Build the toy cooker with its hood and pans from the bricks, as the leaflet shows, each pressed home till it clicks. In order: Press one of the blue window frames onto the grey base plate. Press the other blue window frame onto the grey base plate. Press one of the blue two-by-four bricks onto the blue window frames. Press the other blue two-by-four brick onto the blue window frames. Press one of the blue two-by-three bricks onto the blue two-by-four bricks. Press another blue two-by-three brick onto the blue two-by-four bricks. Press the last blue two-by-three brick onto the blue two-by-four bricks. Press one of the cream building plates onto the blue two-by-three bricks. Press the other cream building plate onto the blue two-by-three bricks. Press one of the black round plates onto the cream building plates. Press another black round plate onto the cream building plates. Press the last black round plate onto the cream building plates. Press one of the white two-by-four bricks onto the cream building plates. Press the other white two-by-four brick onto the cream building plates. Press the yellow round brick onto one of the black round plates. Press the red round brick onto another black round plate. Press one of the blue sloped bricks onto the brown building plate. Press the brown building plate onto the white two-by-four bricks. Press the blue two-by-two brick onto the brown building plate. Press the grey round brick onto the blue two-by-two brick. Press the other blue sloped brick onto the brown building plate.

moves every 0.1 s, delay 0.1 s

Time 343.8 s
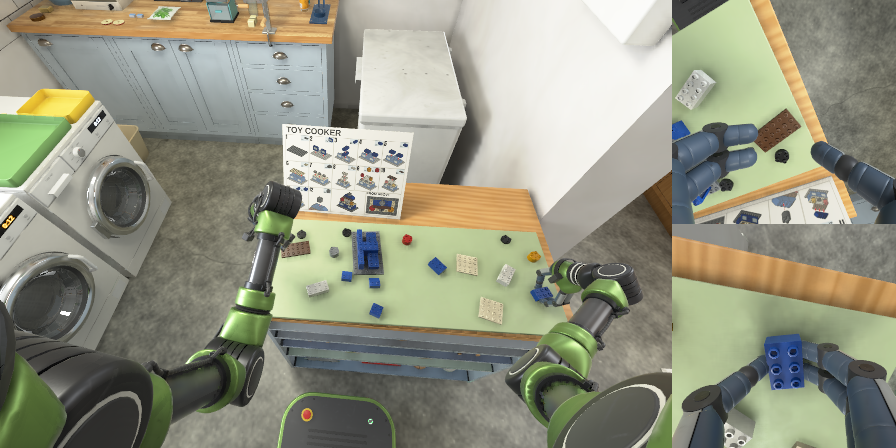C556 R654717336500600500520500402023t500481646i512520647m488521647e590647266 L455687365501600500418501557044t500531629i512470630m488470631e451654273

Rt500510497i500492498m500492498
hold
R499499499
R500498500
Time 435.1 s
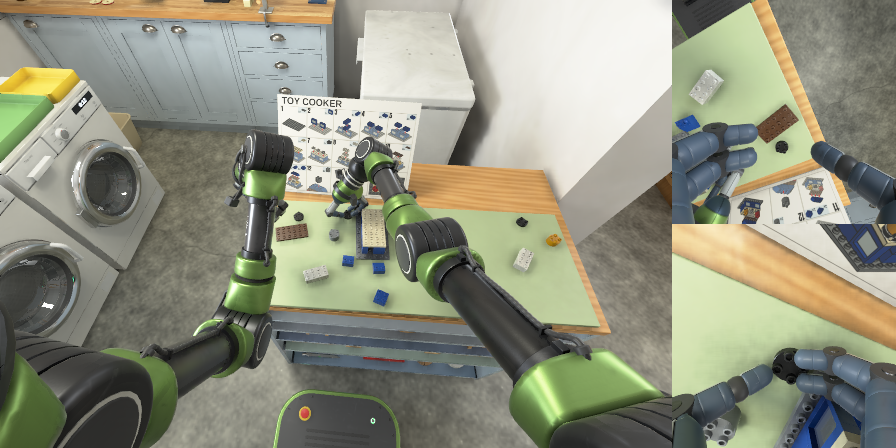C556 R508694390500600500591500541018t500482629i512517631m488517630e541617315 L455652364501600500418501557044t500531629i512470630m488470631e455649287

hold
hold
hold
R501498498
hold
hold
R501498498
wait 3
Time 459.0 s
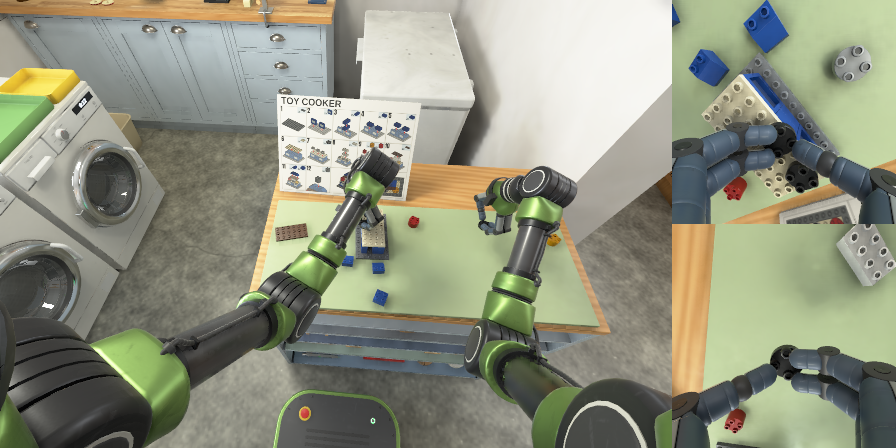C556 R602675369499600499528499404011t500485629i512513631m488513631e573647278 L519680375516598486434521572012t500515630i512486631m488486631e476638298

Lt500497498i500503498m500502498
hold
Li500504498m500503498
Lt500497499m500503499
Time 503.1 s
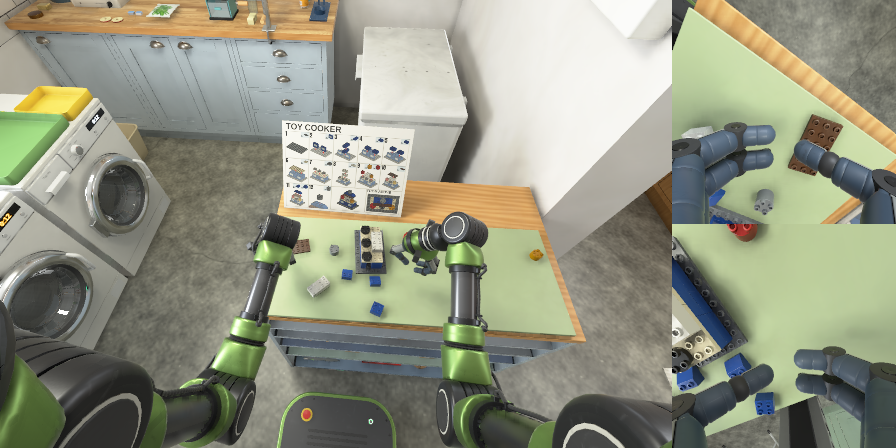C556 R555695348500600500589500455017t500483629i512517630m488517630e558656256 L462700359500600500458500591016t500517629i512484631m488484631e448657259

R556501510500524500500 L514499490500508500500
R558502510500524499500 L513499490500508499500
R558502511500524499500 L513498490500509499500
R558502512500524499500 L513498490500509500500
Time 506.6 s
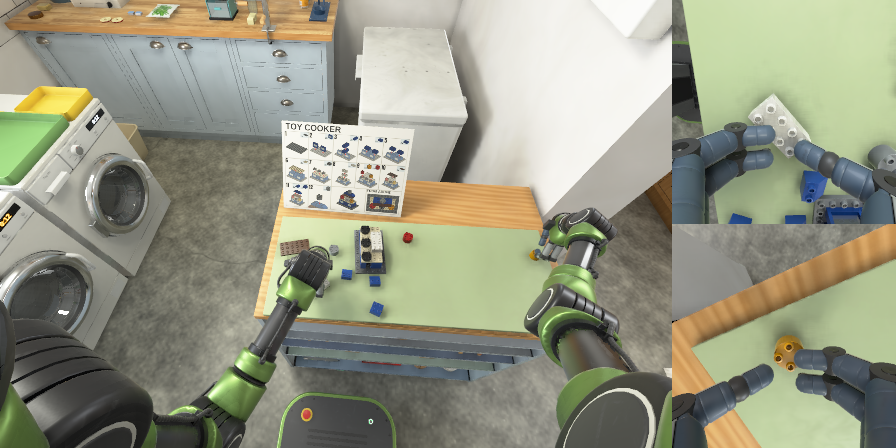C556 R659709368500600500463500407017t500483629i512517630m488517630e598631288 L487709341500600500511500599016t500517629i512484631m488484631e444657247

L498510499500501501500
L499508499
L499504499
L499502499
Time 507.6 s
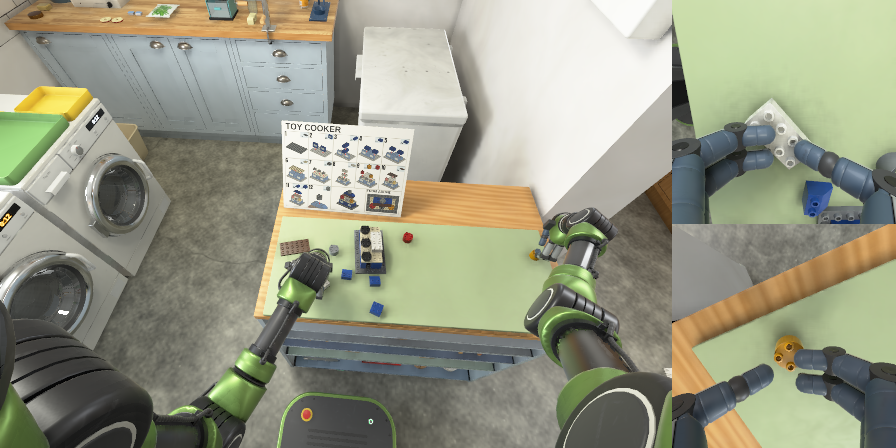C556 R659709368500600500463500407017t500483629i512517630m488517630e598631288 L487712341499600500512500599016t500517629i512484631m488484631e444657247

L499503499
hold
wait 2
Lt500495500i500505500m500506499
hold
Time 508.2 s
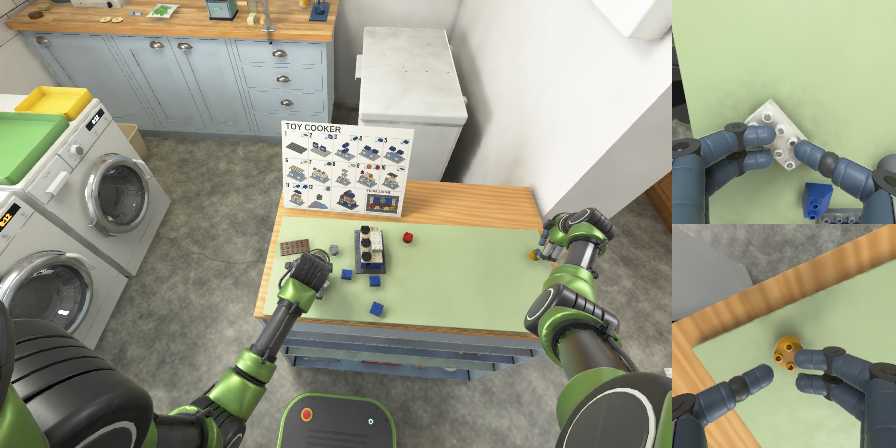C556 R659709368500600500463500407017t500483629i512517630m488517630e598631289 L487713342499600500512500599015t500517629i512485630m488484631e444657247

Lt500501500i500502500m500505500
Lt500499499i500501499m500501499
L499501500t500497498i500502498m500502498
Lt500496498m500502498
Lt500496498i500503499m500503498
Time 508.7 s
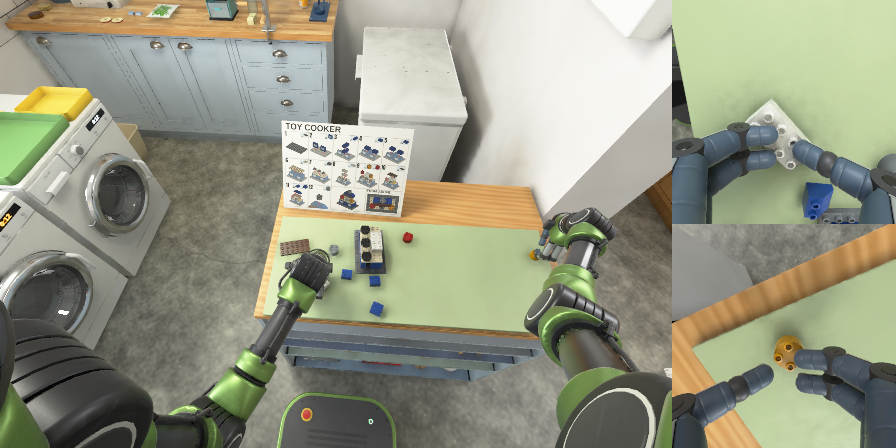C556 R659709368500600500463500407017t500483629i512517630m488517630e598631289 L487713342499600500512500599011t500515629i512486631m488486631e444657247

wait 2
L499499499
L499497500
L499495500
L499493499
L499494499
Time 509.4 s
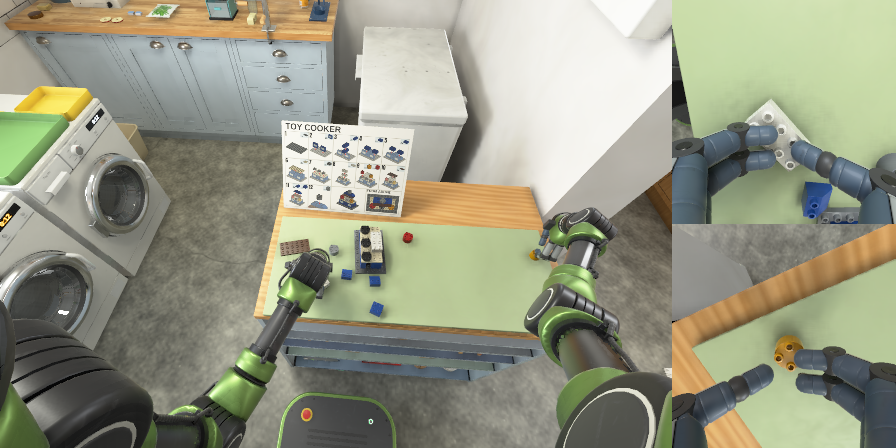C556 R659709368500600500463500407017t500483629i512517630m488517630e598631288 L487713342499600500512500599011t500514629i512486631m488486631e444657247

L499496498
hold
hold
hold
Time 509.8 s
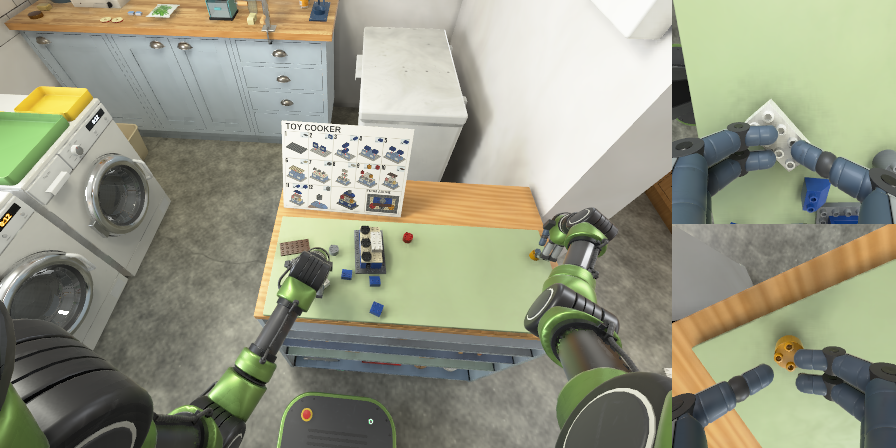C556 R659709368500600500463500407017t500483629i512517630m488517630e598631288 L487711341499600500512500599011t500514629i512486631m488486631e444657247

L502491502500498500500
L506481505500495500500
L515469511500491500500
L523463516500487500500
L531463521500483500500
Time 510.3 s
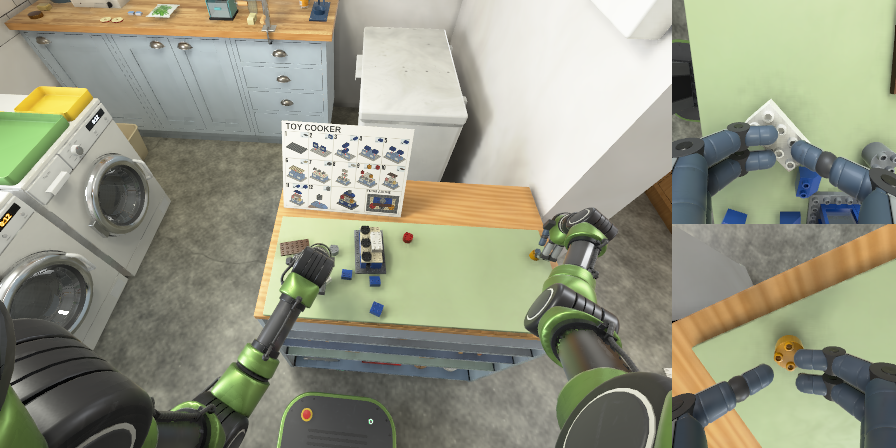C556 R659709368500600500463500407017t500483629i512517630m488517630e598631289 L490705344499600500505500600011t500514629i512486631m488486631e447657253

L535467524500480501500
L537472526500478501500
L537476528500477501500
L537480528500477501500
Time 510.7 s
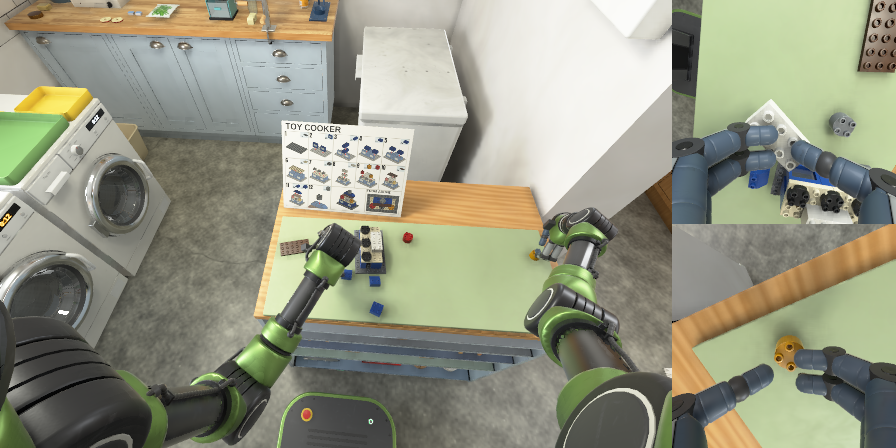C556 R659709368500600500463500407017t500483629i512517630m488517630e598631288 L502694352499600500482500598011t500514629i512487631m488487631e458655267

L538483528500476501500
L539487528500476501500
L541491527500476501500
L541499527500477501500i500503498m500502500
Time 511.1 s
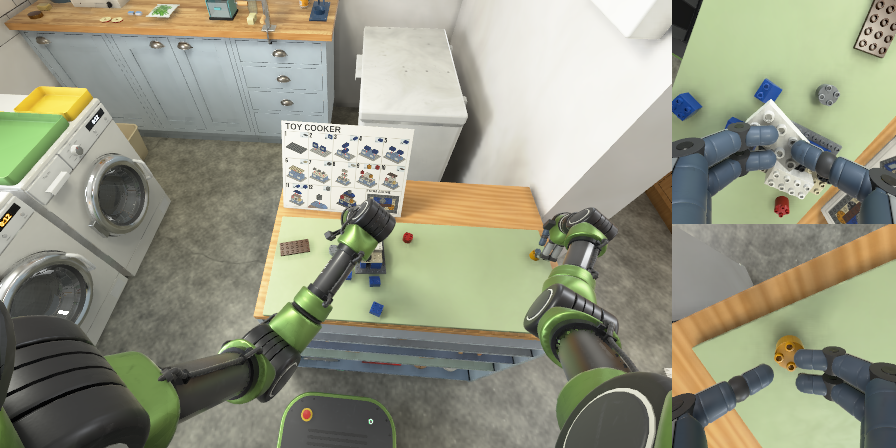C556 R659709368500600500463500407017t500483629i512517630m488517630e598631288 L513690361498600499459500591010t500514629i512487631m488487630e468650278

L540505527501477501500
L533508523501480501500
L526508517501485500500
L514505509501491500500
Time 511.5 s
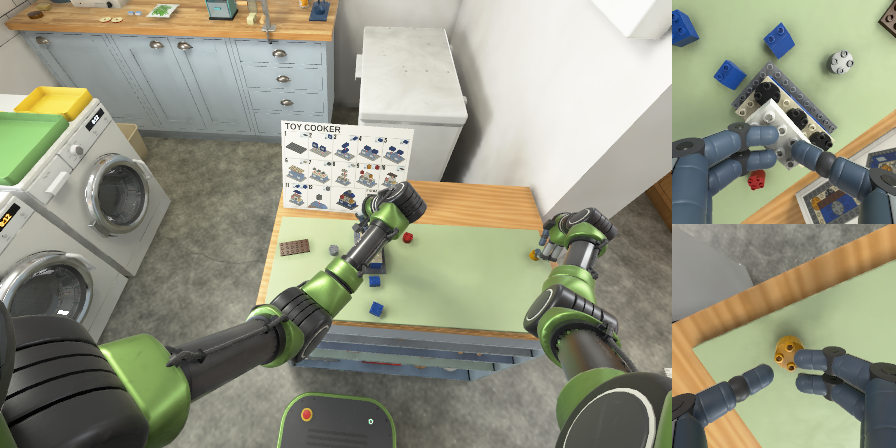C556 R659709368500600500463500407017t500483629i512517630m488517630e597631288 L526691370497600498436499577010t500514629i512487630m488487631e482638292

L506502503
hold
hold
hold
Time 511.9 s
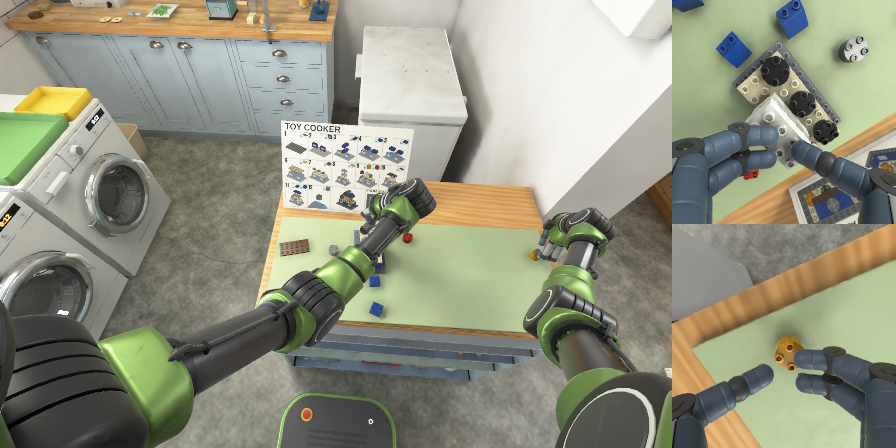C556 R659709368500600500463500407017t500483629i512517630m488517630e597632288 L531692372496600499430499572010t500514629i512487630m488487631e487634295

hold
L498501498502500499500
L497502498504499498500
L497503497
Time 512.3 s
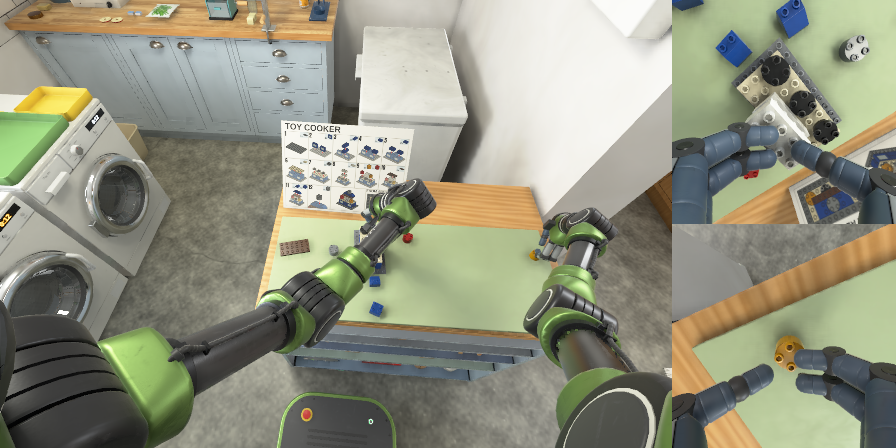C556 R659709368500600500463500407017t500483629i512517630m488517630e597632288 L530693372497600500430498572010t500514629i512487630m488487631e486635294

L498503498
L498503498501500499500
hold
hold
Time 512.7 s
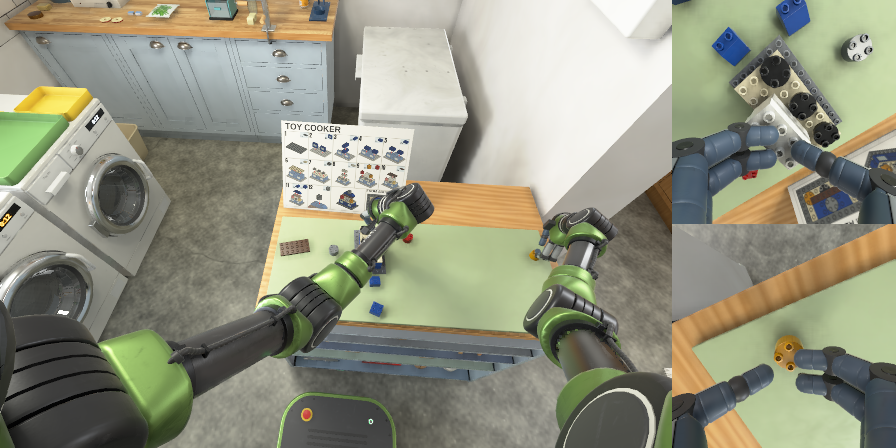C556 R659709368500600500463500407017t500483629i512517630m488517630e598632288 L530694372499600502430497571010t500514629i512487630m488487631e485636293

hold
hold
hold
L498499498
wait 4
L498500500
hold
hold
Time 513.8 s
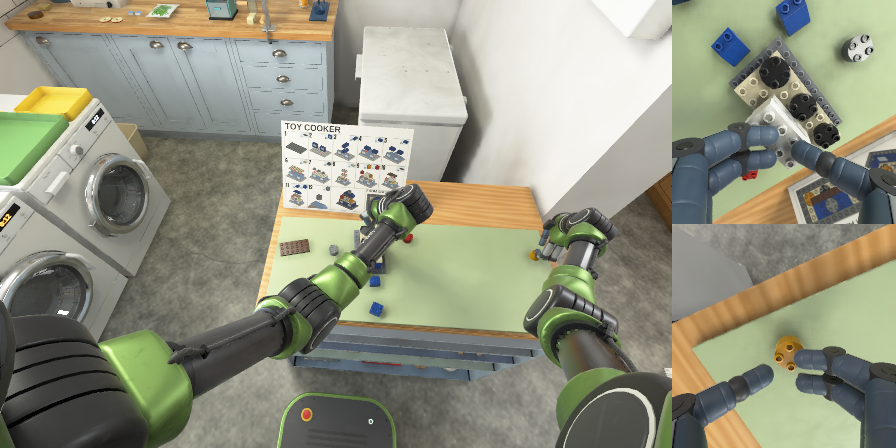C556 R659709368500600500463500407017t500483629i512517630m488517630e597632288 L530694372499600502430498571010t500514629i512487630m488487631e485636293

hold
L500499500500500501500
L500500500
L500500500
L499502499
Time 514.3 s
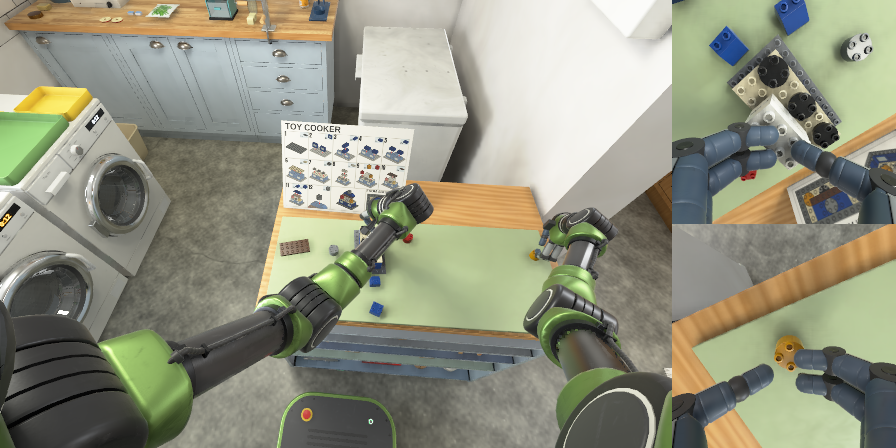C556 R659709368500600500463500407017t500483629i512517630m488517630e598632288 L530694372498600502430497571010t500514629i512487630m488487631e485636294

hold
L499502499
hold
L499501499
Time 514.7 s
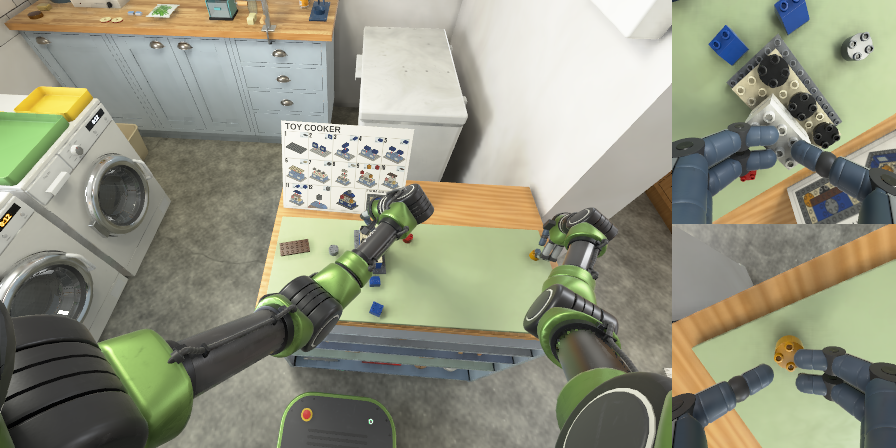C556 R659709368500600500463500407017t500483629i512517630m488517630e598632288 L530695373498600502430497571010t500514629i512487630m488487631e486635294

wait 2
L499503499499500499500
L499506499
L499509500498501498500i500502500m500502499
L498512500497501497500
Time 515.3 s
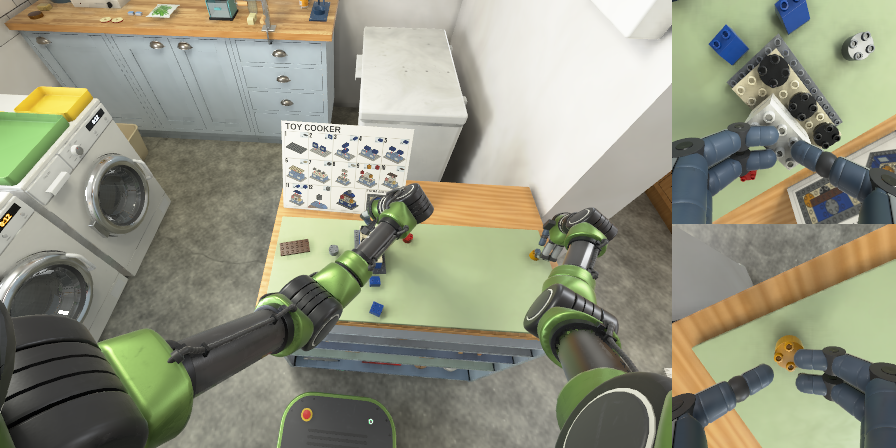C556 R659709368500600500463500407017t500483629i512517630m488517630e598631288 L530695373498600502430498571010t500514628i512487630m488487631e486635295

L498515500497500497500
L498517499497500497500
hold
hold
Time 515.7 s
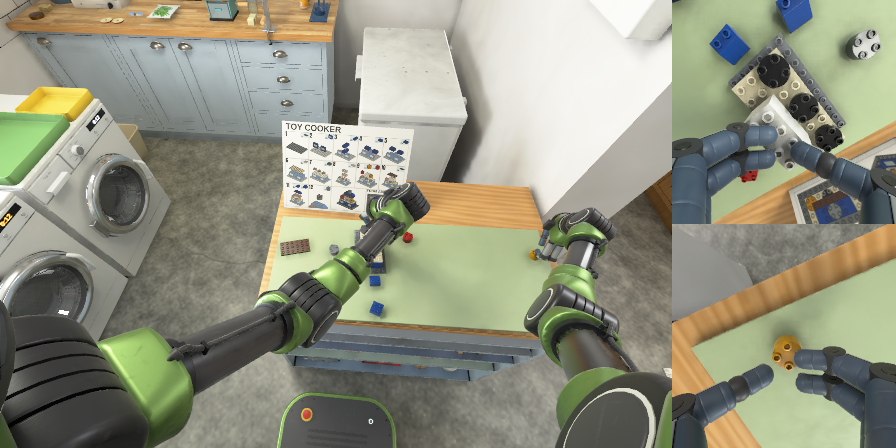C555 R659709369500600500463500407017t500483629i512517630m488517630e598631290 L531696374501600499430501571011t500514627i512486630m488486631e486635297

hold
L499510498500500501500
L499506497t500498501i500503500m500503499
L499503497501500502500t500499500i500501500m500501500
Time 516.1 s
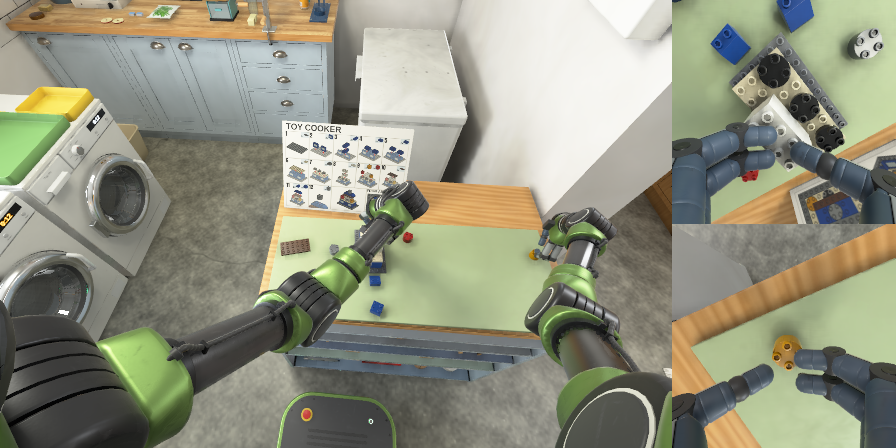C555 R659709369500600500463500407017t500483629i512517630m488517630e598631290 L531696374502600499430502571011t500514627i512486630m488486631e485635297

L499500497t500501500i500499500m500499500
L499498497501500501500t500502500i500498500m500498500
L499496498501500501500
L498493498
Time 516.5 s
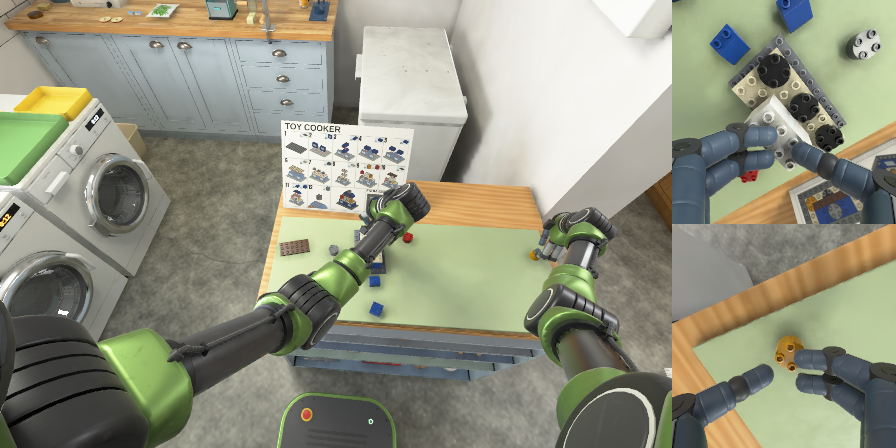C556 R659709368500600500463500407017t500483629i512517630m488517630e598631288 L530696372501600500430501571013t500515627i512486629m488485631e485635294

L498489499i500498501m500499500
L498484499t500501501m500498500
L499482499t500502502
L500485499i500499500
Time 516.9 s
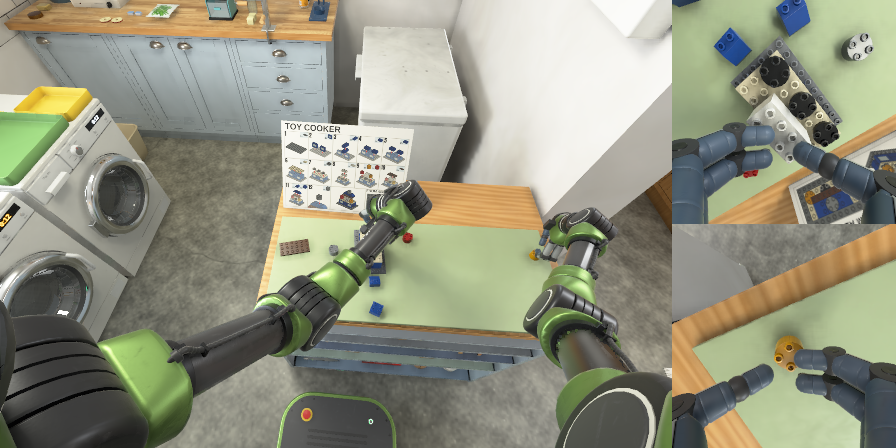C556 R659709368500600500463500407017t500483629i512517630m488517630e597632288 L530691373500600500430500571016t500516628i512484630m488483631e485636294

hold
Lt500501501
Lt500501501
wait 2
L497498499500496500500
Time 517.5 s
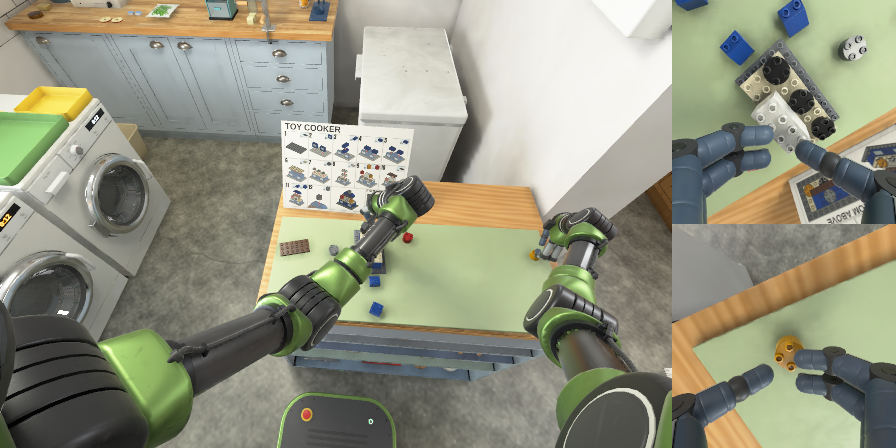C556 R659709368500600500463500407017t500483629i512517630m488517630e597632288 L530689372500600500430500571018t500518629i512483630m488482631e485636294

L496496499500492500500
L494493499500486500500
L493492499500481500500
L492491499500478500500
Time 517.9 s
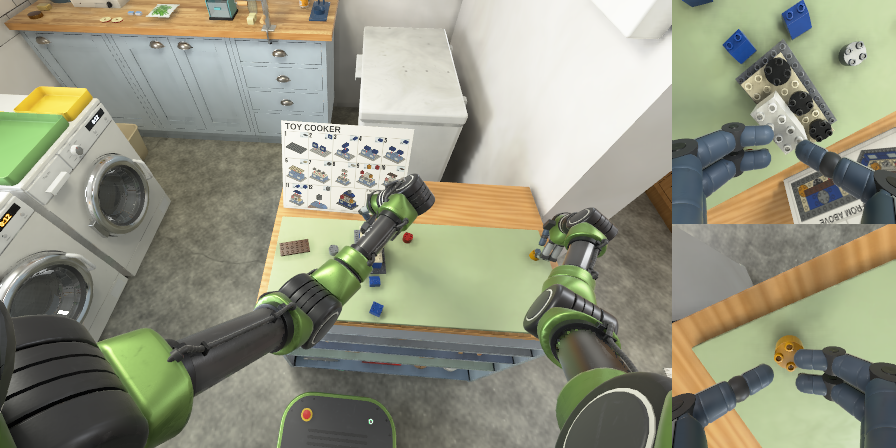C556 R659709368500600500463500407017t500483629i512517630m488517630e597632288 L530688372500600500425500566018t500518630i512483630m488482631e485635295

L491491499500476500500
L489491499500476500500
L488492499500476499500
L488493498502477498500
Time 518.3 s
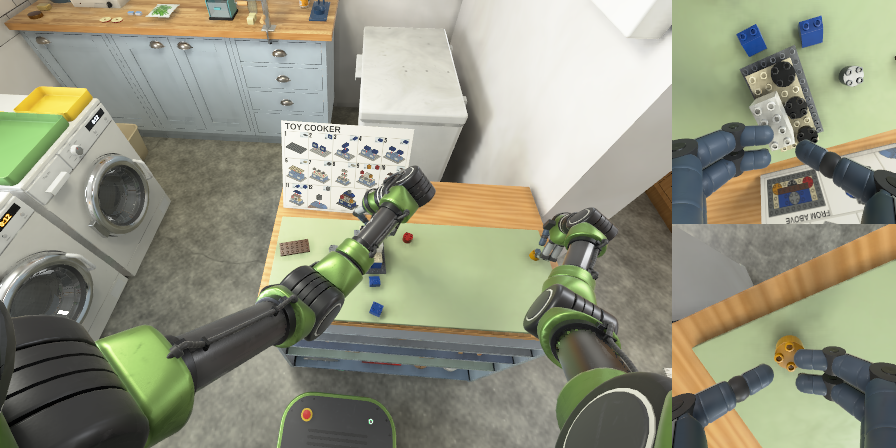C556 R659709368500600500463500407017t500483629i512517630m488517630e597632288 L526685372500600500409500540018t500518630i512483630m488482631e486632298

L487495498505478496500
L487497497508481493500
L487497496511483491500
L487498496514485489500
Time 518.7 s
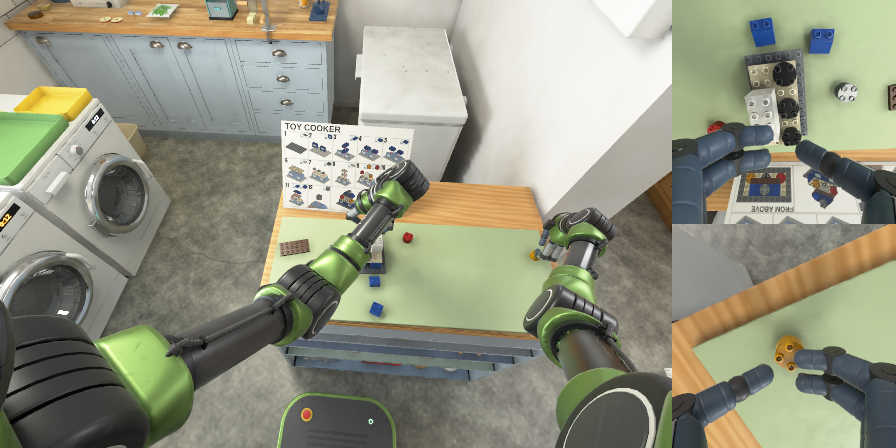C556 R659709368500600500463500407017t500483629i512517630m488517630e597632288 L523684372504600506402503519018t500518630i512483630m488482631e484634298

L487498496515486488500
L487499497515487487500
L487499498515487487500
L486499498514487487500
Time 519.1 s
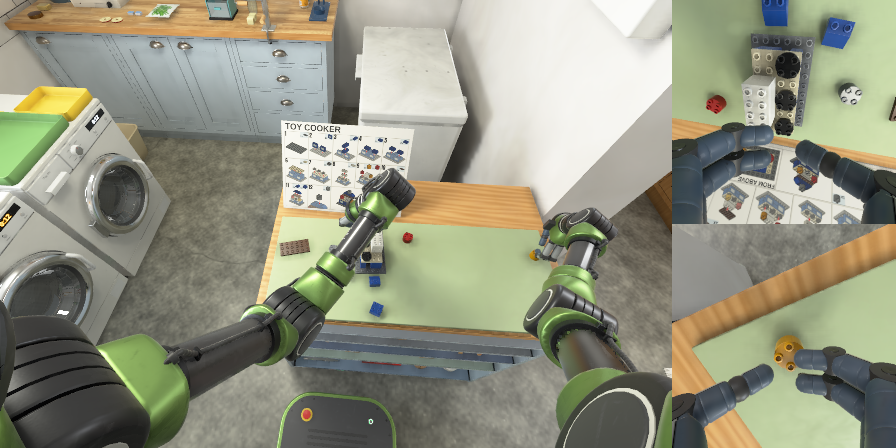C556 R659709368500600500463500407017t500483629i512517630m488517630e598632288 L520683372515596524401514504018t500518630i512483630m488482631e477642290

L485499497513486487500
L484499497511484487500
L482500498508482487500
L480500499506481487500
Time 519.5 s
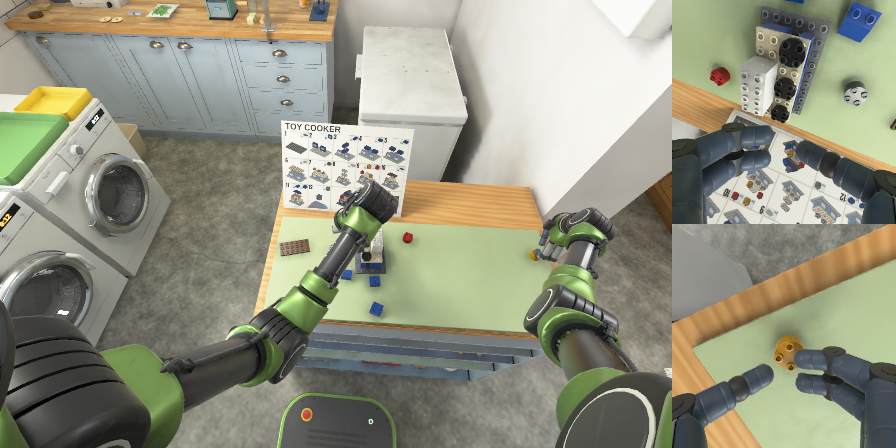C556 R659709368500600500463500407017t500483629i512517630m488517630e598631288 L515683372524587543406531489018t500518630i512483630m488482631e468649281

L479501499504480487500
L477503498503480487500
L475505497502480487500
L474506497502480487500
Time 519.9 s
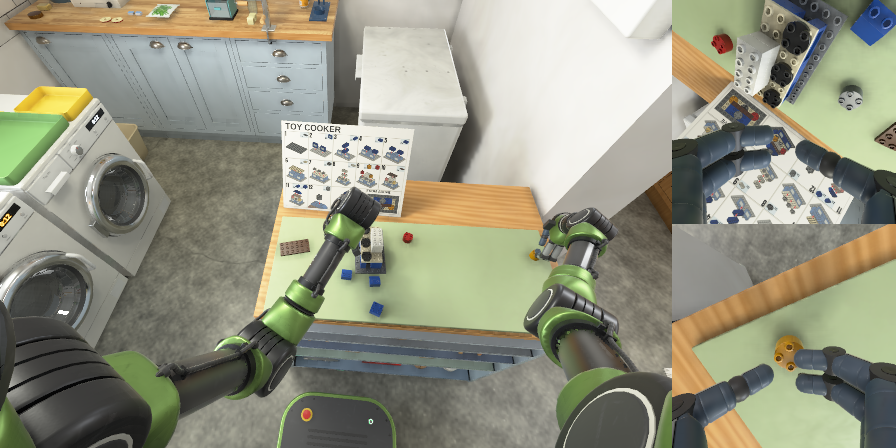C556 R659709368500600500463500407017t500483629i512517630m488517630e598631288 L508684372525581553416546470018t500518630i512483630m488482631e462652276

L474507498501481487500
L475506499499481486500
L476506499498482487500
L483504500498487491500
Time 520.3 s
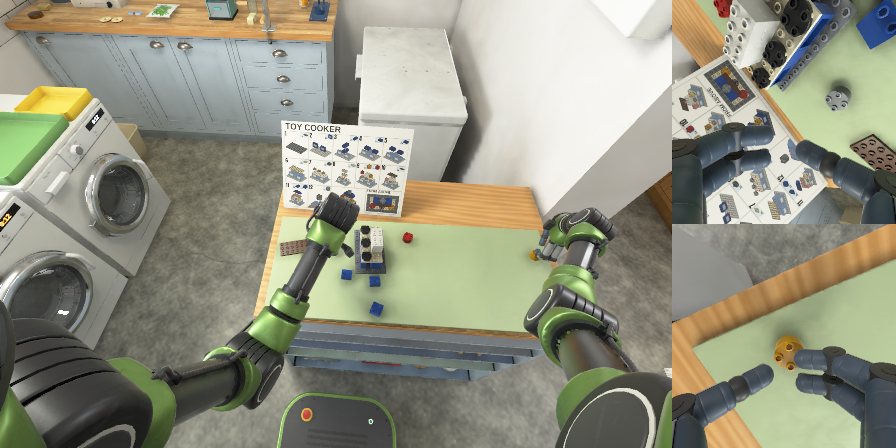C556 R659709368500600500463500407017t500483629i512517630m488517630e598631288 L501686372525577558431556455018t500518630i512483630m488482631e459653273

L490502499499493495500
hold
hold
hold
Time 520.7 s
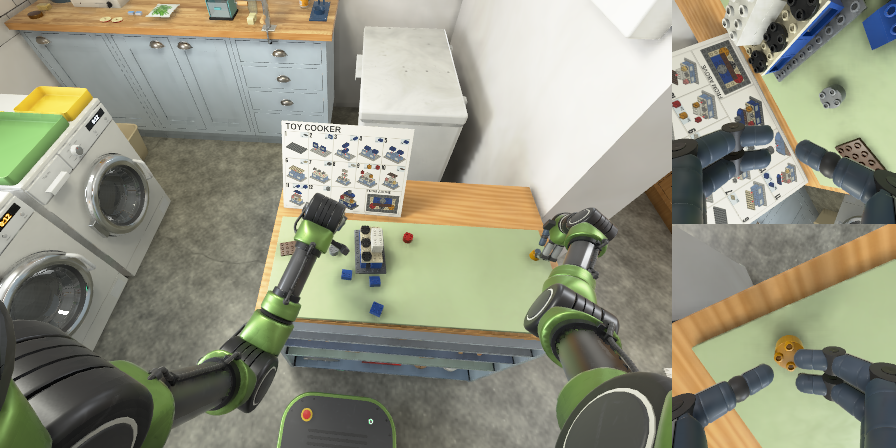C556 R659709368500600500463500407017t500483629i512517630m488517630e598631288 L497687372525576560441561447018t500518630i512483630m488482631e456654272

L491503499498494496500
L483506498496487492500
L477508498495482489500
L476509498494481489500
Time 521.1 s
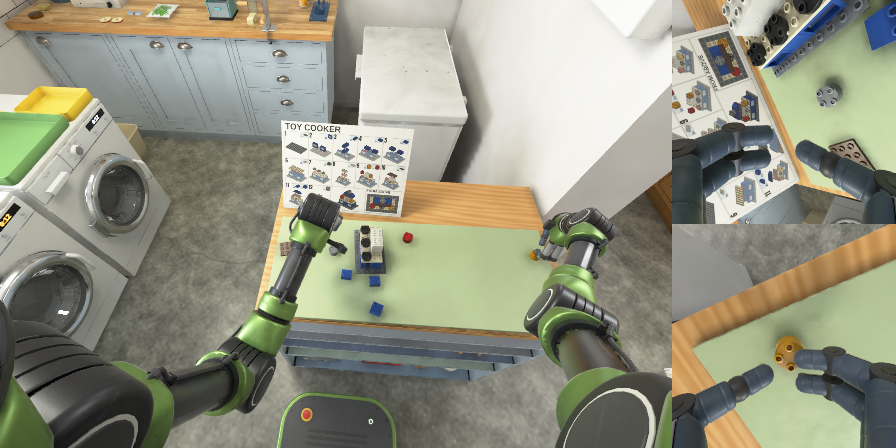C556 R659709368500600500463500407017t500483629i512517630m488517630e598631288 L492689372523576560452563438018t500518630i512483630m488482631e455654271

L476510498494480489500
L477511497494480489500
L477512497494480489500
L478512498494480489500
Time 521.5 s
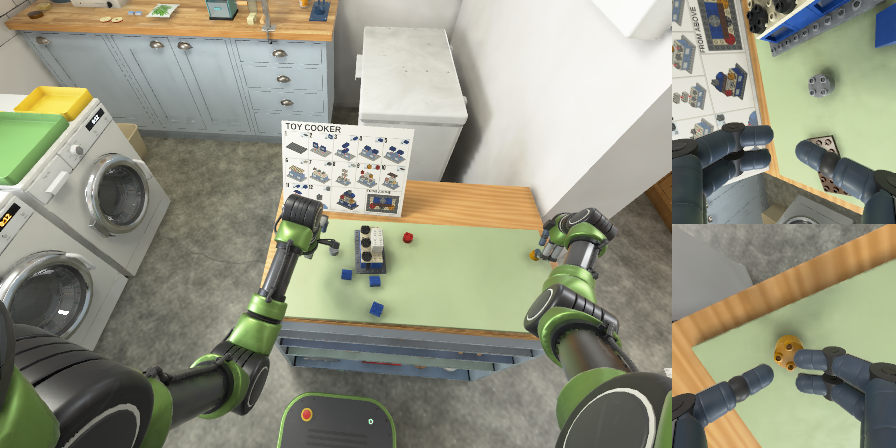C556 R659709368500600500463500407017t500483629i512517630m488517630e598631288 L485692371519578560476563426018t500518630i512483630m488482631e452655270

L479512499493480489500
L481512500493480489500
L483512500492480490500
L485511500492480490500
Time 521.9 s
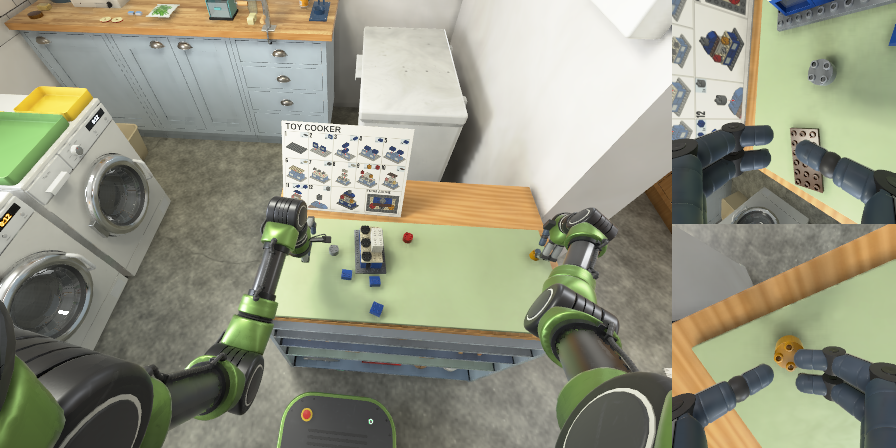C556 R659709368500600500463500407017t500483629i512517630m488517630e598631288 L479697371515581557502557418018t500518630i512483630m488482631e450655270

L486511500491480490500
L486511500491480491500
L486512500490481492500
L488512501489481492500
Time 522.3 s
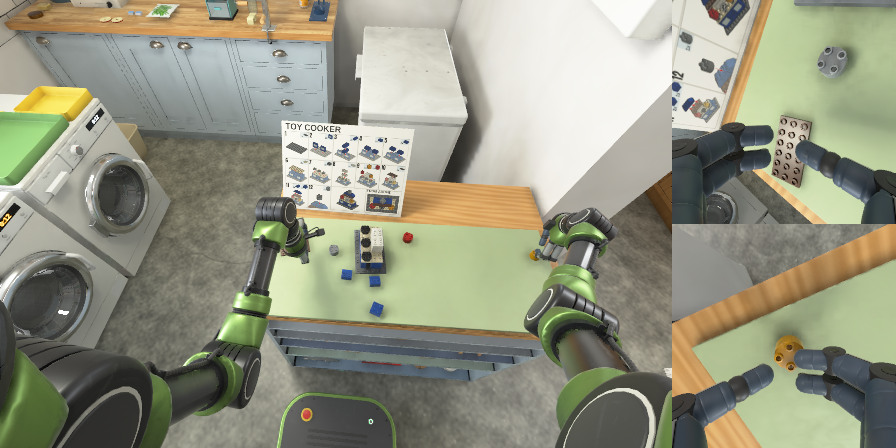C556 R659709368500600500463500407017t500483629i512517630m488517630e598631288 L475700371512585552525548416018t500518630i512483630m488482631e449655272

L489511501488481493500
L490510501487481493500
L490509501487481494500
L491509500486481495500
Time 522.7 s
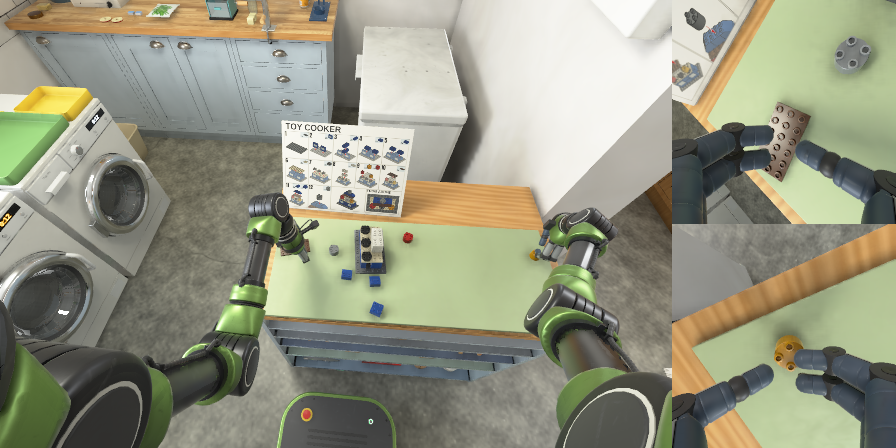C556 R659709368500600500463500407017t500483629i512517630m488517630e598631288 L471705371508591540549532419018t500518630i512483630m488482631e448653277

L492509500486482496500
L493509500485482497500
L494509500484483498500
L495509500484483499500
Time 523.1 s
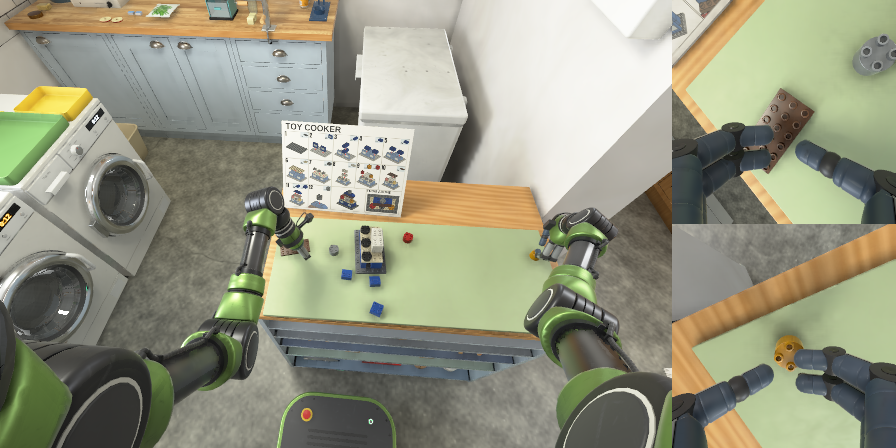C556 R659709368500600500463500407017t500483629i512517630m488517630e598631288 L469708371504597525567516427018t500518630i512483630m488482631e448651284

L496508501483483500500
L497507501483484501500
L498506501485487501500
L498505501489490501500
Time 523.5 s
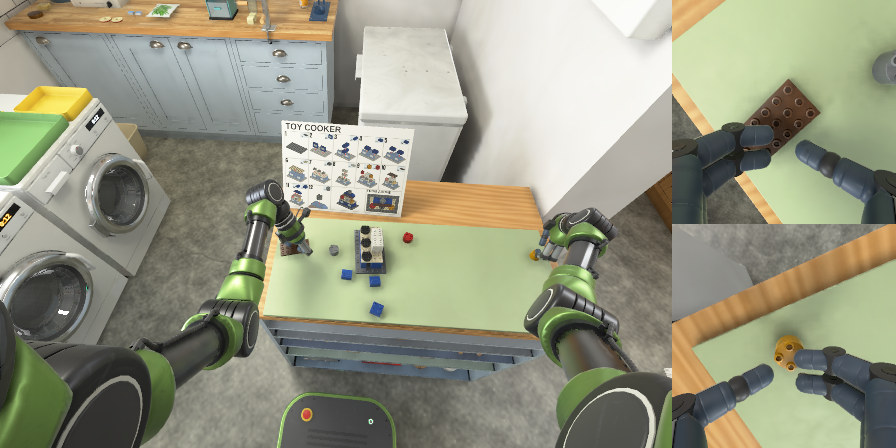C556 R659709368500600500463500407017t500483629i512517630m488517630e598631288 L468711372501600509578505438018t500518630i512483630m488482631e448648290

L499502500493494501500
hold
L499500498499499500500
hold
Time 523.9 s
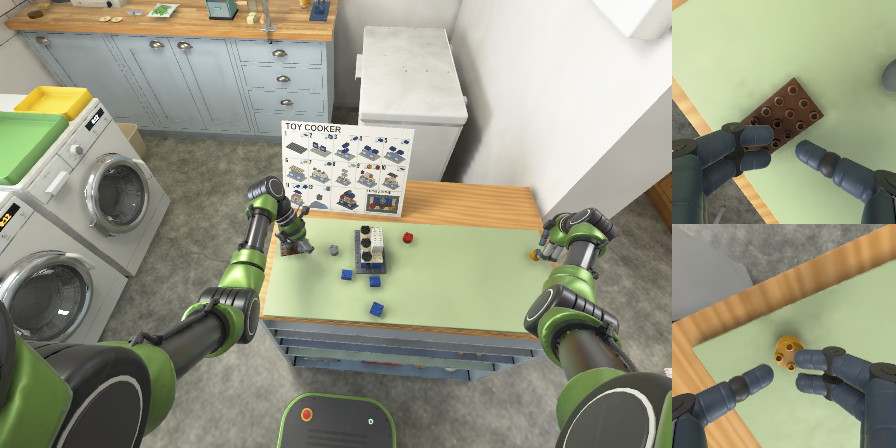C556 R659709368500600500463500407017t500483629i512517630m488517630e598631288 L468712372500600500582500443018t500518630i512483630m488482631e448645296

L499500499
hold
R498501498
R498505497499500500500
R498507496 L499499499
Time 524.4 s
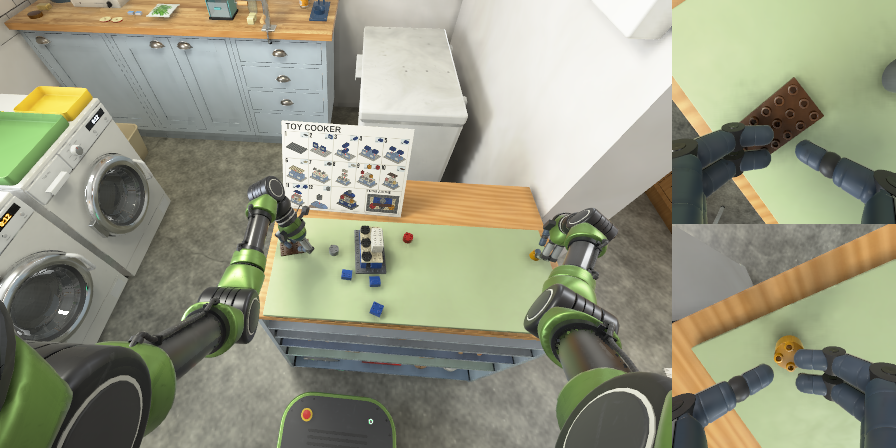C556 R659710368500600500463500407017t500483629i512517630m488517630e598631288 L468712372500600500582500443018t500518630i512483630m488482631e448645296

R499506497
R499504498
hold
hold
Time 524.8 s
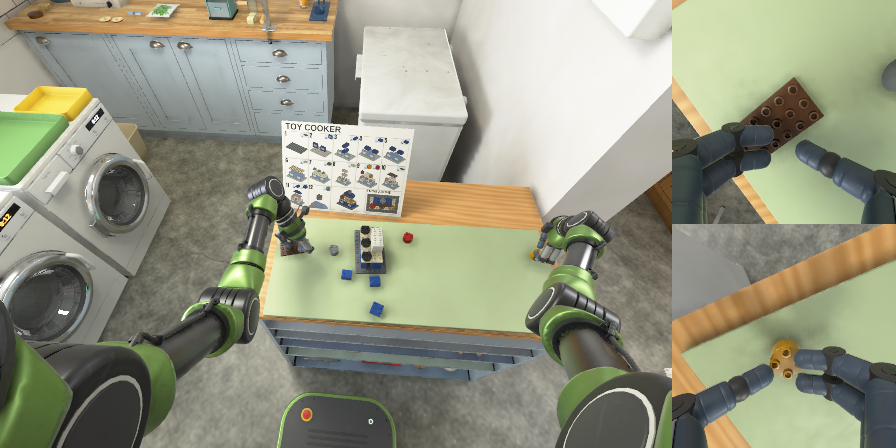C556 R659712367500600499463499407017t500483629i512517630m488517630e599631289 L468712372500600500582500443018t500518630i512483630m488482631e448645296

hold
R499499500
R499500500
R499501500
R499502499
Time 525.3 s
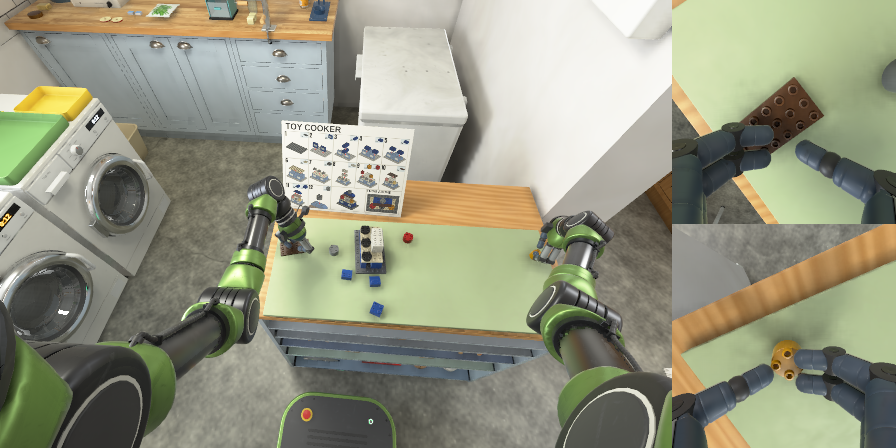C556 R659713368500600499463499407017t500483629i512517630m488517630e599630289 L468712372500600500582500443018t500518630i512483630m488482631e448645296

hold
R498501498
hold
hold
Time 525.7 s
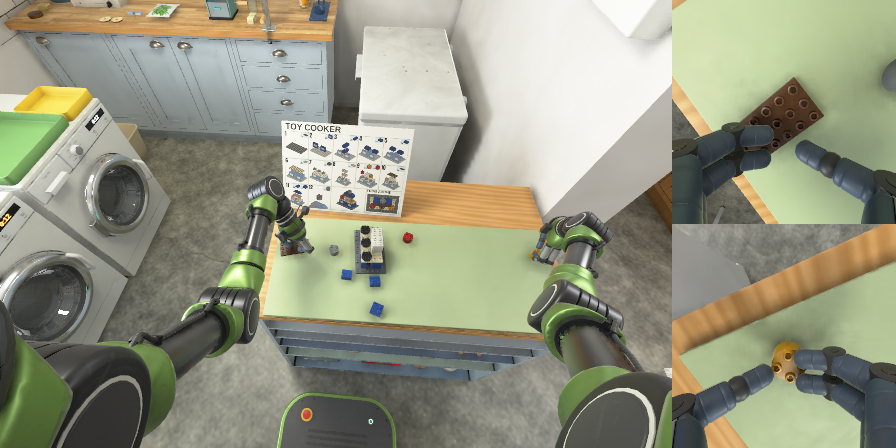C556 R659713368500600499463499407017t500483629i512517630m488517630e599630289 L468712372500600500582500443018t500518630i512483630m488482631e448645296

hold
Rt500504500i500496500m500496500
Rt500505500i500495500m500495500
R499498499
Rt500501499i500500499m500499499
Rt500503497i500498498m500498498
